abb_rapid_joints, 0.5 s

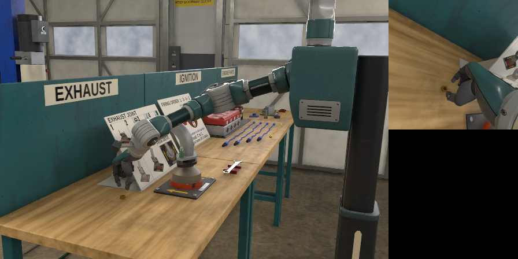R joints 72 -1 -99 57 -140 72 -87, 652 99 51, 0 0 -100, 94 -34 0, 16, tips 15 25 124, 15 68 125, 6 43 74, -10 40 66, -21 39 60. Torso joints 801. Base. Camera -5 1110 491, 36 -91 -20, -93 -37 2
MoveAbsJ [72.0,-1.3,-99.1,57.1,-140.1,71.5,-86.5], vmax, fine, tool0;
g_MoveTo 15.8;
Set_thumb [14.7,24.9,123.8];
Set_index [15.0,68.2,125.1];
Set_middle [6.2,43.3,73.8];
Set_ring [-9.7,40.1,66.1];
Set_little [-21.0,39.1,59.6];
Set_torso [801.0];
Set_base [0.0,0.0,0.0];

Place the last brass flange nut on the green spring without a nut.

MoveAbsJ [69.6,-0.4,-101.3,55.9,-141.7,63.2,-91.2], vmax, fine, tool0;
Set_thumb [14.9,24.9,123.8];
Set_index [14.7,68.2,125.1];
Set_middle [6.1,43.3,74.0];
Set_little [-21.6,39.1,59.1];
Set_base [0.1,0.0,0.0];
